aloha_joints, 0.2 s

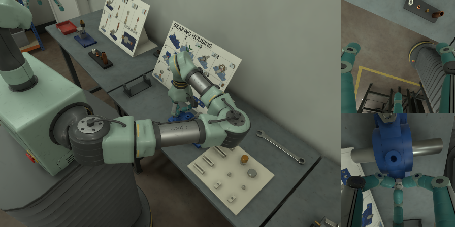R joints 80 44 -78 117 -136 120 80, 438 -194 83, 1 0 -100, -66 75 0, 15, tips 0 -15 133, 14 8 133, -13 8 133. L joints 154 71 -131 82 -135 148 -103, 379 555 324, 0 0 -100, 65 -76 0, 142, tips 0 82 147, 71 -41 147, -71 -41 147. Torso joints 362. Base. Camera -93 -565 792, 52 41 -75, 62 -78 0
[2.686, 1.239, -2.287, 1.426, -2.362, 2.589, -1.802, 1.00, 0.000, 0.082, 0.147, 0.071, -0.041, 0.147, -0.071, -0.041, 0.147, 1.394, 0.768, -1.363, 2.048, -2.371, 2.100, 1.394, 0.11, 0.000, -0.015, 0.133, 0.014, 0.008, 0.133, -0.013, 0.008, 0.133, 0.362, 0.000, 0.000, 0.000]

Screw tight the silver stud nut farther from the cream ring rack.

[2.685, 1.239, -2.286, 1.425, -2.362, 2.589, -1.802, 1.00, 0.000, 0.082, 0.147, 0.071, -0.041, 0.147, -0.071, -0.041, 0.147, 1.389, 0.767, -1.361, 2.046, -2.376, 2.104, 1.417, 0.00, 0.000, -0.013, 0.133, 0.012, 0.006, 0.132, -0.009, 0.005, 0.132, 0.362, 0.000, 0.000, 0.000]
